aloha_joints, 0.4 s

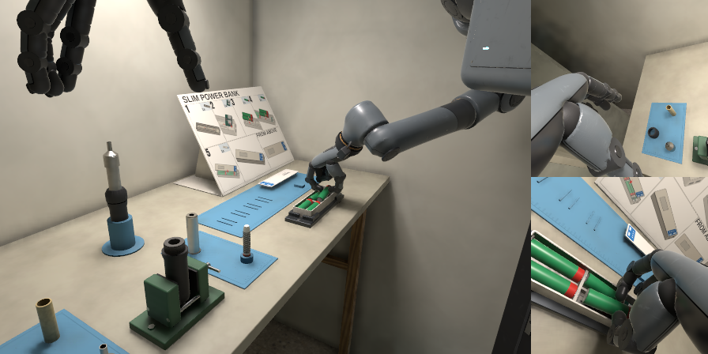R joints -48 28 -13 131 -24 -74 72, 247 -389 837, -17 -9 -98, 62 -78 -3, 4, tips 17 32 108, 25 59 109, 6 45 63, -14 43 56. L joints 78 57 -60 97 -118 78 -123, 602 73 1142, 0 0 -100, -100 0 0, 96, tips 17 13 122, 29 -106 123, 6 -107 125, -18 -107 121. Torso joints 740. Base. Camera 529 403 1159, -14 -93 -33, -99 15 1
[1.360, 0.992, -1.049, 1.692, -2.053, 1.361, -2.145, 1.00, 0.017, 0.013, 0.122, 0.029, -0.106, 0.123, 0.006, -0.107, 0.125, -0.018, -0.107, 0.121, -0.833, 0.487, -0.236, 2.282, -0.412, -1.297, 1.249, 0.04, 0.017, 0.032, 0.108, 0.025, 0.059, 0.109, 0.006, 0.045, 0.063, -0.014, 0.043, 0.056, 0.740, 0.000, 0.000, 0.000]

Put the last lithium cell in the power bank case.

[1.360, 0.993, -1.048, 1.693, -2.053, 1.361, -2.144, 1.00, 0.017, 0.013, 0.122, 0.029, -0.106, 0.123, 0.006, -0.107, 0.125, -0.018, -0.107, 0.121, -0.840, 0.481, -0.231, 2.279, -0.400, -1.260, 1.260, 0.00, 0.018, 0.040, 0.105, 0.025, 0.052, 0.105, 0.006, 0.045, 0.063, -0.014, 0.043, 0.056, 0.740, 0.000, 0.000, 0.000]
